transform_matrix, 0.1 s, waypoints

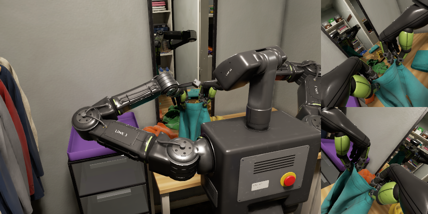R 409 4 1161, 22 25 -94, 86 40 31, 0, tips 15 40 124, 22 55 126, 3 53 126, -13 47 122, -28 49 110. L 407 90 1164, 21 -26 -94, -86 40 -31, 0, tips 15 -41 124, 21 -55 126, 4 -55 125, -12 -49 122, -27 -51 109. Base. Camera -518 382 1580, 90 -18 -40, -22 -97 -6
right matrix: -0.455 0.863 0.219 0.409 0.881 0.401 0.250 0.004 0.128 0.307 -0.943 1.161; gripper: 0.000; thumb: 0.015 0.040 0.124; index: 0.022 0.055 0.126; middle: 0.003 0.053 0.126; ring: -0.013 0.047 0.122; little: -0.028 0.049 0.110
left matrix: -0.455 -0.864 0.215 0.407 -0.880 0.399 -0.258 0.090 0.137 -0.306 -0.942 1.164; gripper: 0.000; thumb: 0.015 -0.041 0.124; index: 0.021 -0.055 0.126; middle: 0.004 -0.055 0.125; ring: -0.012 -0.049 0.122; little: -0.027 -0.051 0.109
base: 0.000 0.000 0.000

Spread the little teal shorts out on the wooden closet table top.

right matrix: -0.455 0.863 0.219 0.378 0.882 0.401 0.249 0.002 0.127 0.307 -0.943 1.142; thumb: 0.015 0.049 0.121; index: 0.021 0.047 0.123; middle: 0.004 0.050 0.125; ring: -0.013 0.048 0.122; little: -0.027 0.050 0.109
left matrix: -0.455 -0.864 0.215 0.375 -0.880 0.399 -0.259 0.087 0.138 -0.307 -0.942 1.141; thumb: 0.016 -0.046 0.122; index: 0.021 -0.049 0.124; middle: 0.004 -0.054 0.125; ring: -0.012 -0.050 0.122; little: -0.027 -0.052 0.109
